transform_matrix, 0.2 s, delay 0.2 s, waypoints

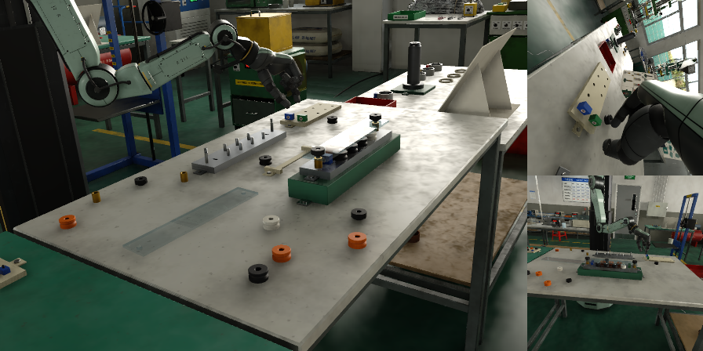R 453 492 82, 51 9 -85, 2 99 11, 12, tips 19 34 148, 21 79 150, 8 52 90, -14 48 80. Base. Camera 1359 -638 435, -63 69 -37, 75 65 -6
matrix: -0.859 0.016 0.512 0.453 0.070 0.994 0.085 0.492 -0.508 0.109 -0.855 0.082; gripper: 0.012; thumb: 0.019 0.034 0.148; index: 0.021 0.079 0.150; middle: 0.008 0.052 0.090; ring: -0.014 0.048 0.080
base: 0.000 0.000 0.000

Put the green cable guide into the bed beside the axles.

matrix: -0.845 -0.037 0.534 0.448 0.030 0.993 0.116 0.532 -0.534 0.113 -0.838 0.058; index: 0.021 0.078 0.150; ring: -0.014 0.049 0.079
base: -0.001 0.000 0.000
